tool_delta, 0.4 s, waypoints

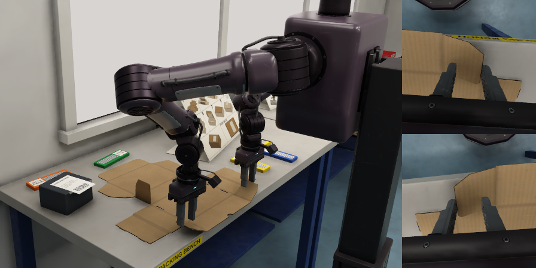R 188 691 1381, 2 100 1, -62 2 -78, 37. L -13 690 1125, -1 100 -2, -62 -3 -78, 37. Base. Camera 737, 2 36 93, 100 -4 0

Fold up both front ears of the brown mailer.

R499484524472500500499 L500515524529500500499 B500500500
